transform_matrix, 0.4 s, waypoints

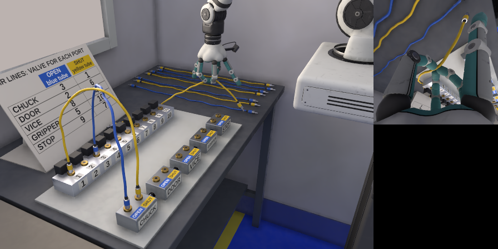R 537 -188 985, 0 0 -100, 2 100 0, 3, tips 0 -10 133, 97 -32 142, 6 7 132, -6 8 133, -89 -29 145. Base. Camera 54 900 1442, 42 -77 -47, -88 -47 -1
matrix: -1.000 0.025 -0.002 0.537 0.025 1.000 0.002 -0.188 0.002 0.002 -1.000 0.985; gripper: 0.003; thumb: 0.000 -0.010 0.133; index: 0.097 -0.032 0.142; middle: 0.006 0.007 0.132; ring: -0.006 0.008 0.133; little: -0.089 -0.029 0.145
base: 0.000 0.000 0.000

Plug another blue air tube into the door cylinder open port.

matrix: -0.988 0.157 -0.001 0.533 0.157 0.988 -0.005 -0.186 0.000 -0.005 -1.000 0.946; gripper: 0.000; thumb: 0.000 0.000 0.125; index: 0.100 -0.032 0.140; middle: 0.001 0.000 0.126; ring: 0.000 0.000 0.126; little: -0.090 -0.029 0.145
